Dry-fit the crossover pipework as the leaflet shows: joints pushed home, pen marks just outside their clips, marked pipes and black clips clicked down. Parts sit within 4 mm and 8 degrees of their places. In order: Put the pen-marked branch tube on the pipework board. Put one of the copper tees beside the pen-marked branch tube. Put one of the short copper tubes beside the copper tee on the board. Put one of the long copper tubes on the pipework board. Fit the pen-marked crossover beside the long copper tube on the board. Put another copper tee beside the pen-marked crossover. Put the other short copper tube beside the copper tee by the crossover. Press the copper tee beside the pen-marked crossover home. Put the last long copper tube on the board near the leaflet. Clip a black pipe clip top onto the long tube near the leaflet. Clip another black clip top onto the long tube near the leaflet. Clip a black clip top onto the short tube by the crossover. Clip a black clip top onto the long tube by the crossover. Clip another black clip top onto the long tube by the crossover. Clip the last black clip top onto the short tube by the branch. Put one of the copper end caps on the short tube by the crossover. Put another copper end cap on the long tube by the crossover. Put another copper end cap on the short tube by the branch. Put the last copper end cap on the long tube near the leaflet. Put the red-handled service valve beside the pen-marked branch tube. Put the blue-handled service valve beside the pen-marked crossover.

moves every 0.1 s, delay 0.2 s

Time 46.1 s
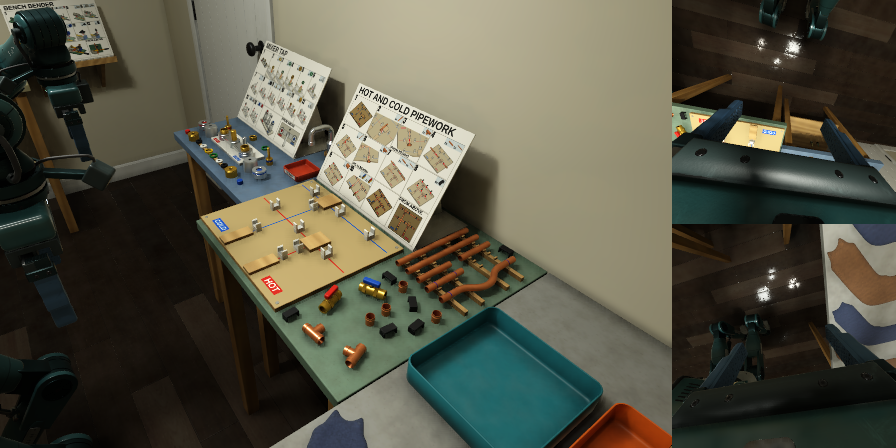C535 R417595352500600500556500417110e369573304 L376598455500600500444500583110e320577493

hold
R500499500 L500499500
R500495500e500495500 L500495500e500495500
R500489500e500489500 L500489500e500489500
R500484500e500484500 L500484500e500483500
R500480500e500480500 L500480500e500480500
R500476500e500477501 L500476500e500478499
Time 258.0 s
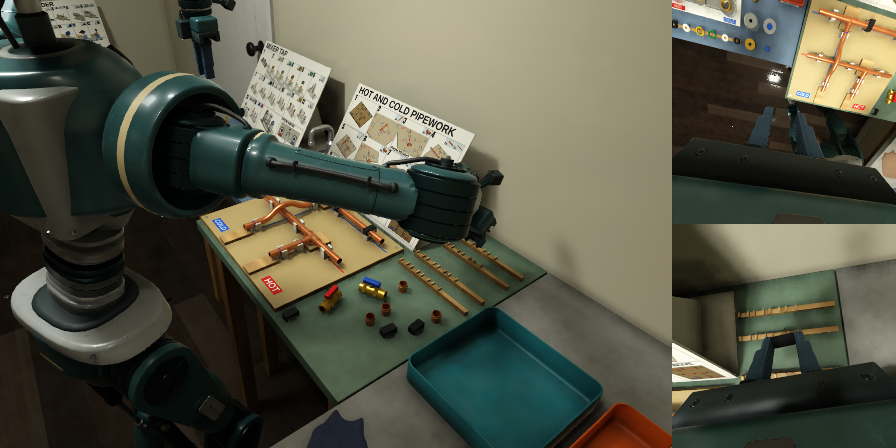C535 R573648448540585535566500425030e531572366 L425582516500600500558500418030e351522507

R456496492500488500500
R459497501499487501500
R464498511499485501500
R467500519500483500500
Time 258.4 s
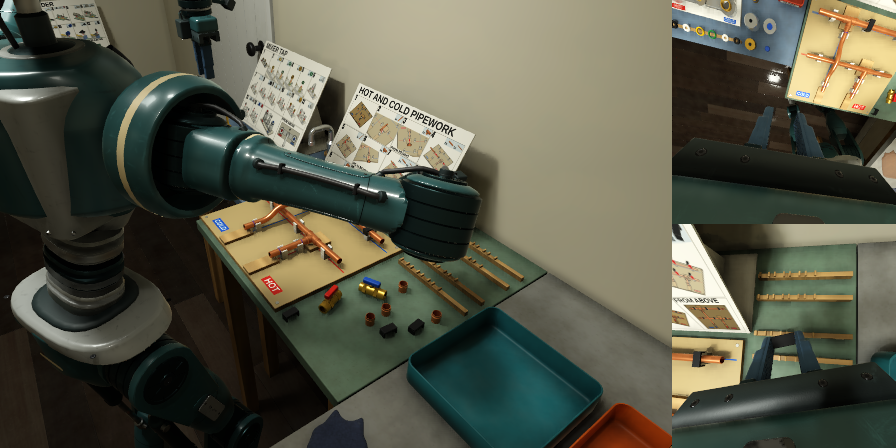C535 R553646443534585541577500436030e527569353 L425581516500600500558500418030e351522507

R469501526500482500500
R471500530500482500500e507503520
R472499531500482500500e507502523
R472500531500481500500e507503524
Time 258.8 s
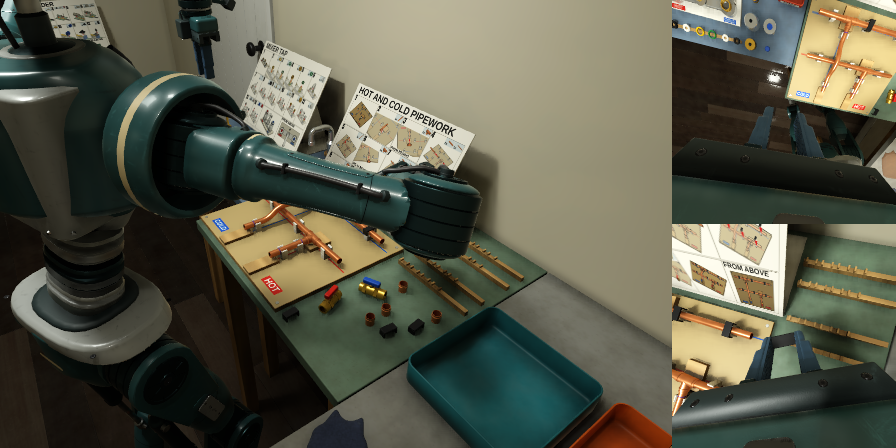C535 R539646452523585548591499458030e528570356 L425582516500600500558500418030e351522507

R471501531500481501500
R472500531500482501500
R472500532500483500500
R473501533500484500500
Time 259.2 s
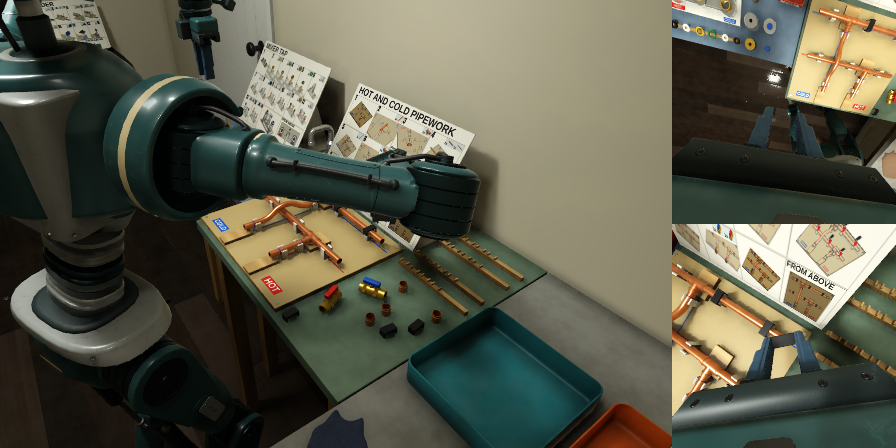C535 R526646466508585552599500485030e531571366 L425582516500600500558500418030e351522507

R473501535500485500500
R474502537501486500500
R475503539501486500500
R476504539500487500500
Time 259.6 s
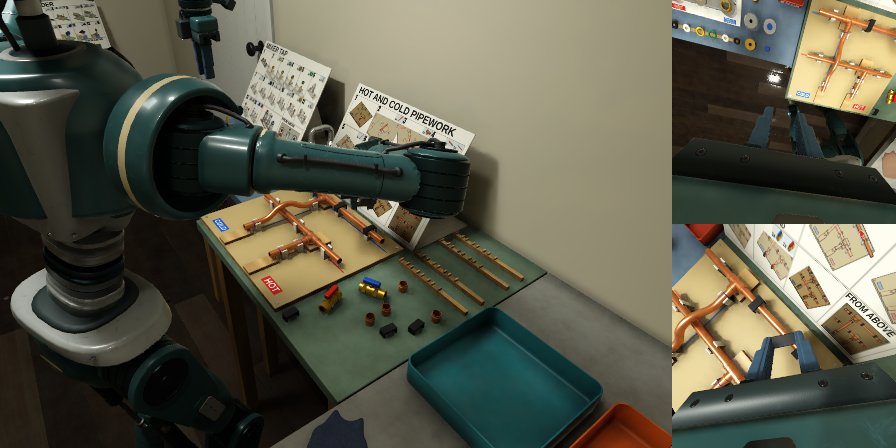C535 R514646480495585552600500509030e532573381 L425582516500600500558500418030e351522507

R476503538500487500500e492503542
R475503538500487500500
R475503539500487500500
R475504538500487500500
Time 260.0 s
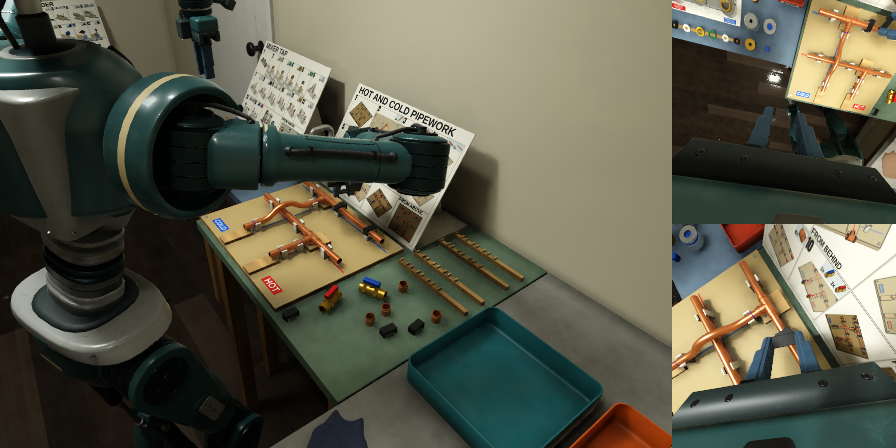C535 R504648497485585551596500529030e530576399 L425581516500600500558500418030e351522507

R476503537501487500500
R477504535501488500500
R480506530500490500500
R485507524500492500500
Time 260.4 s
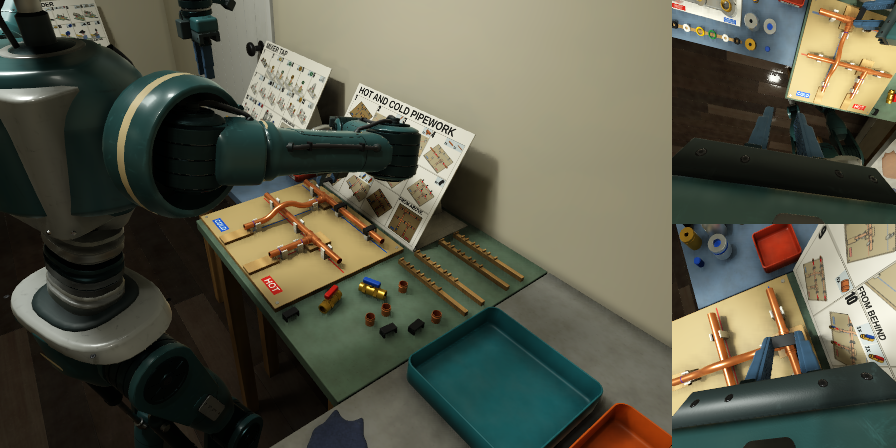C535 R493649514475585547588500547030e522580416 L425582516500600500558500418030e351522507

R490508516500495500500
R494510509501497499500
R497510504e495503506
R499509501500500500500
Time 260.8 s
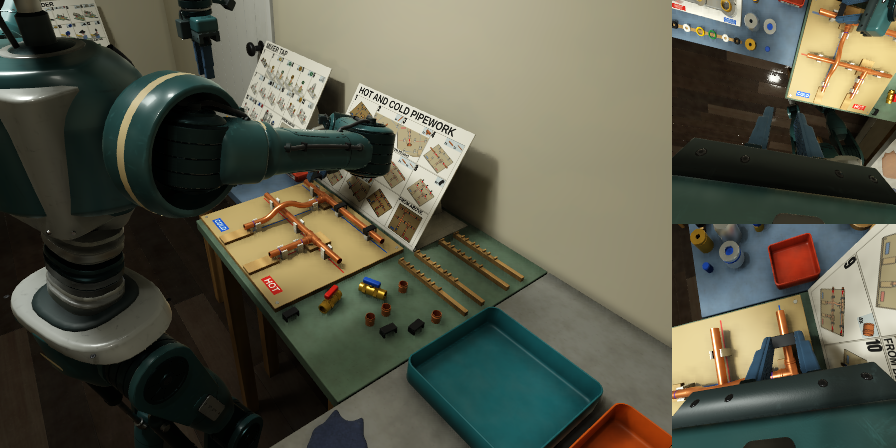C535 R487653523470585543583501556030e514585428 L425582516500600500558500418030e351522507

R500506500
R500504500
hold
hold
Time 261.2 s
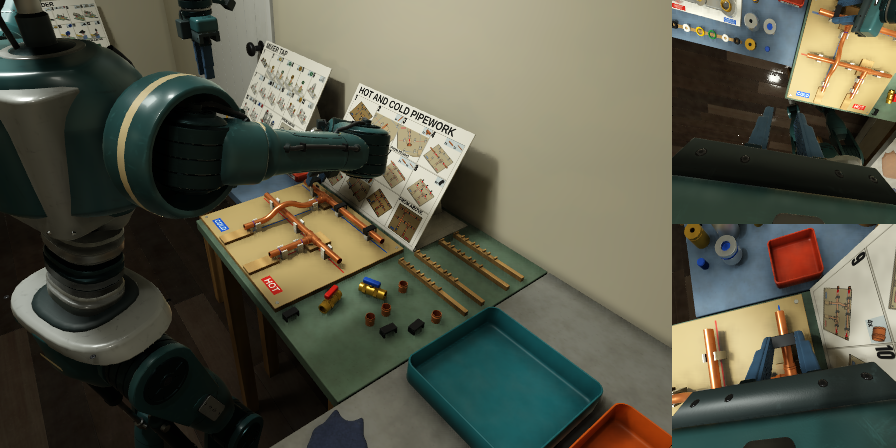C535 R486656524470585543582500557030e512586429 L425582516500600500558500418030e351522507

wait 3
R500501499
hold
R500502499
R499502499
R500503499
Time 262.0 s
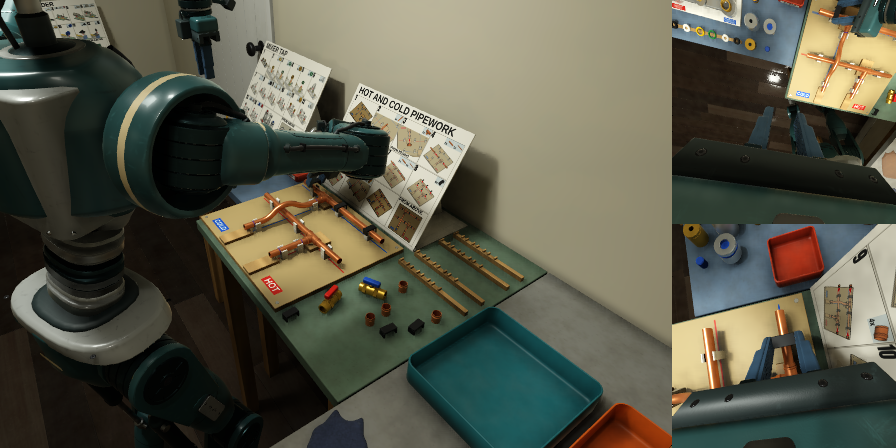C535 R486657523470585543582500557030e512587429 L425582516500600500558500418030e351522507

R500503500
R500504500
R499504500
R500505500
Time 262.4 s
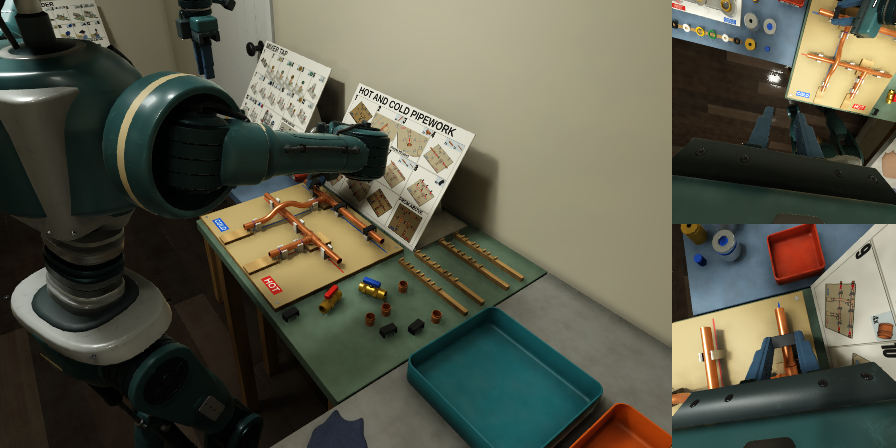C535 R486658523470585543582500557030e512587429 L425582516500600500558500418030e351522507

R500505500
R500504500
R500503500
R500504500
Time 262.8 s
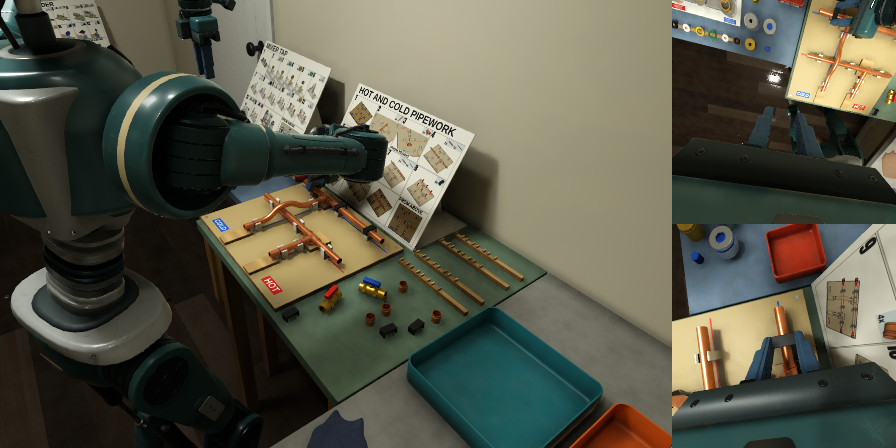C535 R486660523470585543582500557030e511589429 L425582516500600500558500418030e351522507

R500504500
R499505500
hold
R499506500
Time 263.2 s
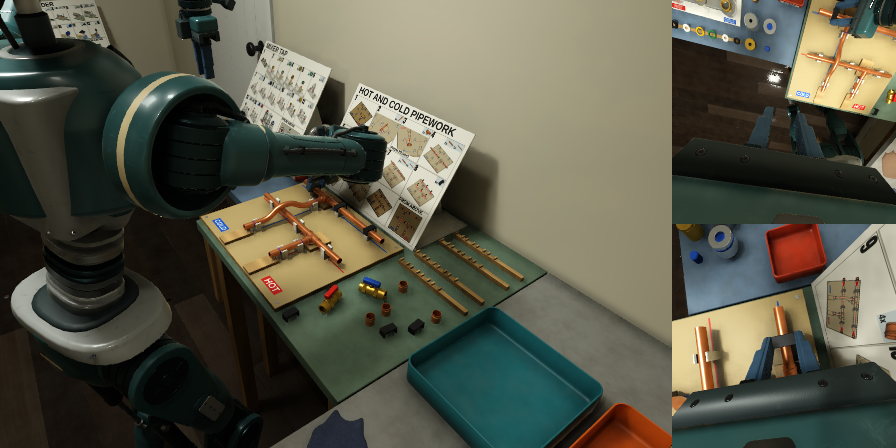C535 R486660523470585544582500557030e511589429 L425581515500600500558500418030e351522507

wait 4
R499505500
R500504500
R500502500
R500500499
R500499499
hold
R500498499
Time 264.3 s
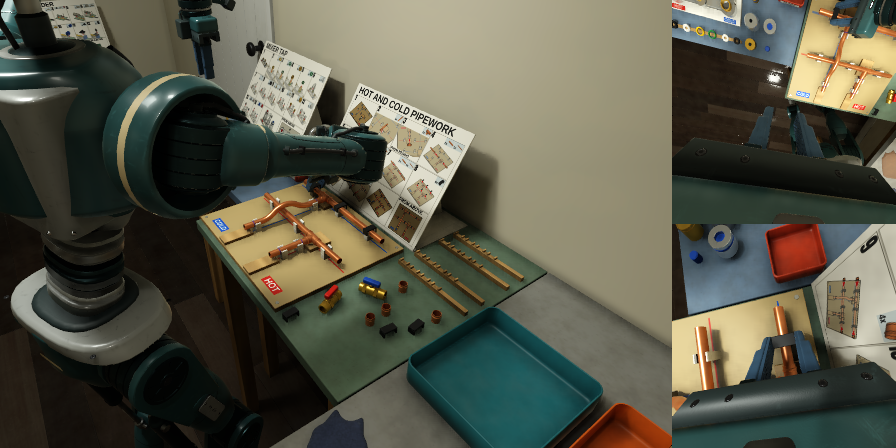C535 R486660523470585544582500557030e511589429 L425582516500600500558500418030e351522507

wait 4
R500499499
R500500499500500500514
R500500499500500500507
hold
hold
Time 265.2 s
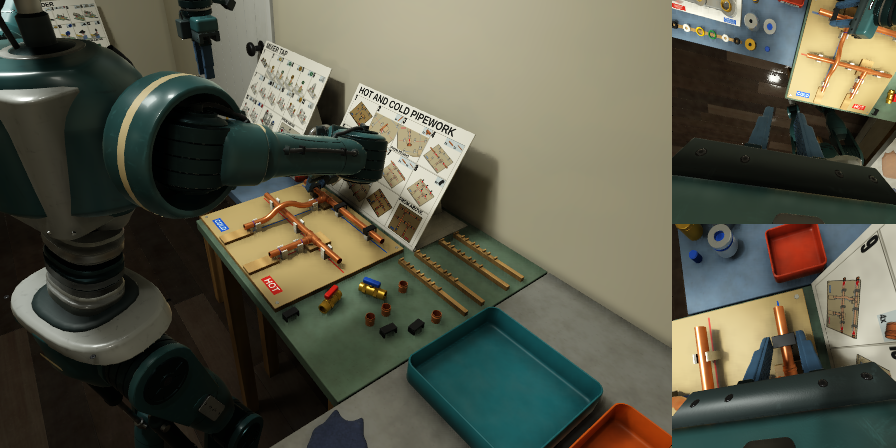C535 R486660523470585543582500557038e511589429 L425581516500600500558500418030e351522507

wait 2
R500499500
R501497499
R502493498
R502491497
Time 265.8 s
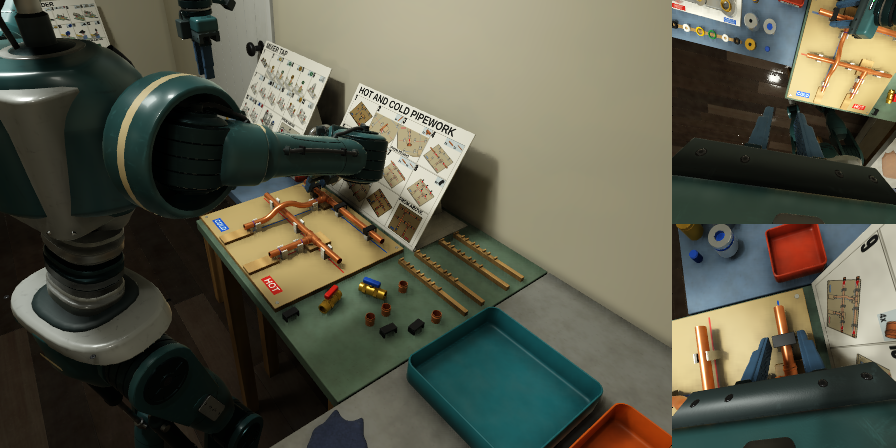C535 R486660523470585543582500557037e511589429 L425582516500600500558500418030e351522507

R503488494499500500500
R505485489498500499500
R507483482496500497500e514481489
R509484475494500496500e516478486
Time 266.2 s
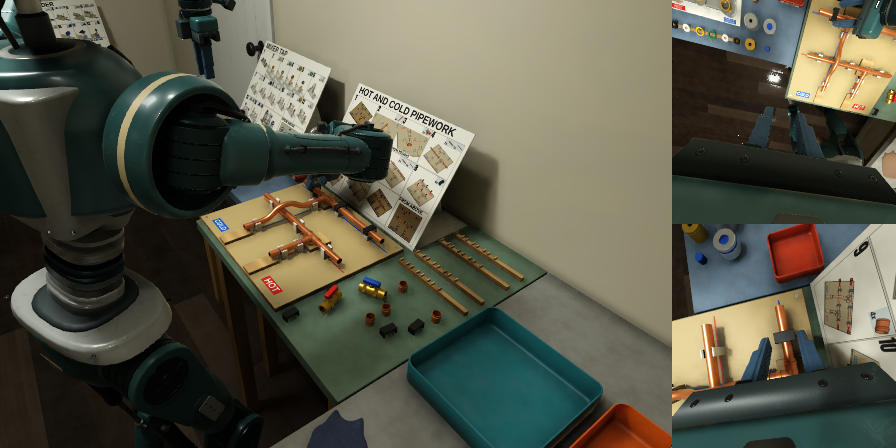C535 R487656521470585543582500557037e513587427 L425582516500600500558500418030e351522507

R512485467493499495500e517480481
R514488461492499495500e517482477
R516492458493499495500e517484474
R517497456493499496500e516488471
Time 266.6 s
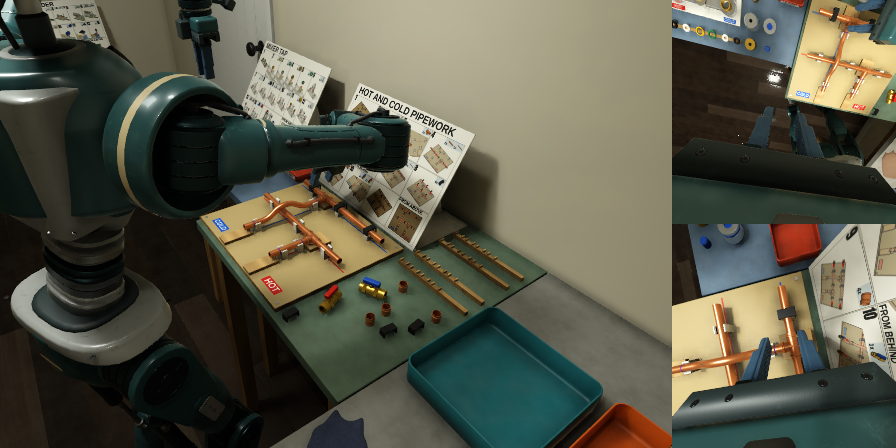C535 R491649511475590536582499557037e520578421 L425582516500600500558500418030e351522507

R519500456494498497500e514492468
R520502457495498497500e512494467
R520505456496498497500e511495465
R520506456496498497500e509496465
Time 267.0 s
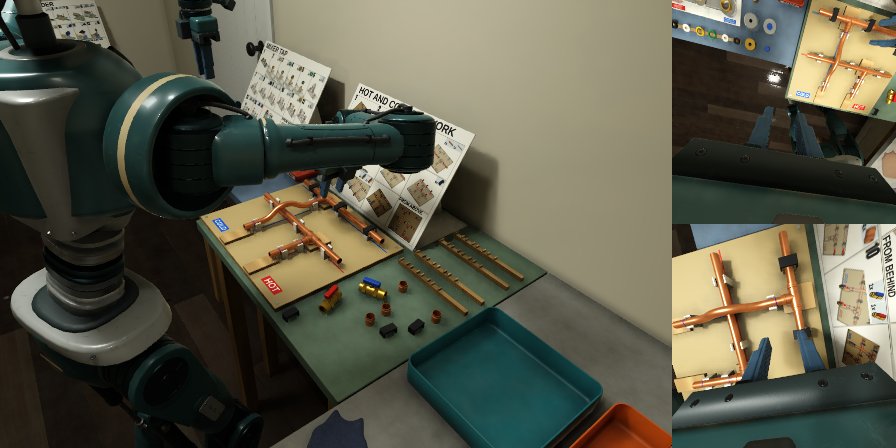C535 R499647492481594527581500559037e527573408 L425581516500600500558500418030e351522507

R520505456496498497500e507496464
R519505456496498497500e505495465
R519505456496498497500
R520504457496498497500
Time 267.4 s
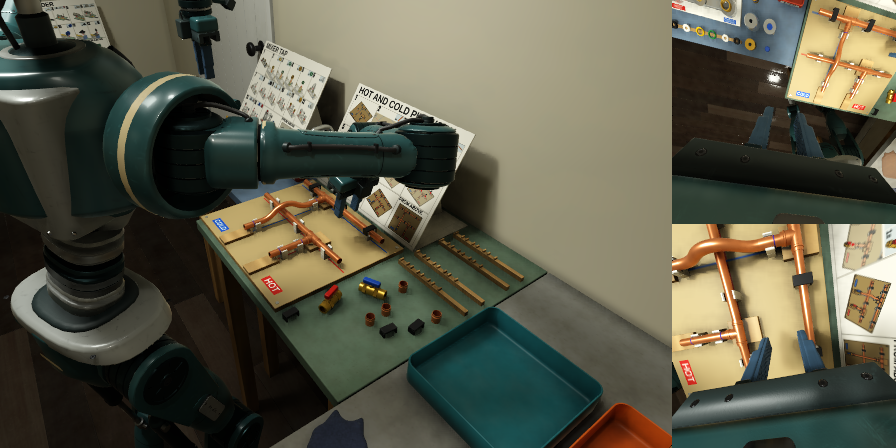C535 R508649473485596522579499561037e532571392 L425582516500600500558500418030e351522507

R519505456495499497500
R519505457496499497500
R520505457496498497500
R520505456496498498500
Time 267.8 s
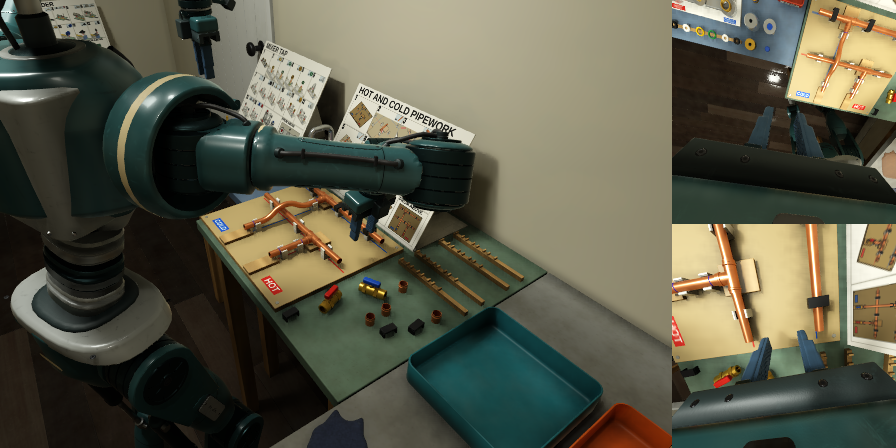C535 R516651454489598516578499563037e532569377 L425582516500600500558500418030e351522507

R520505456496498498500
R520505456496498497500
R520504456496498497500
R519504457496499497500
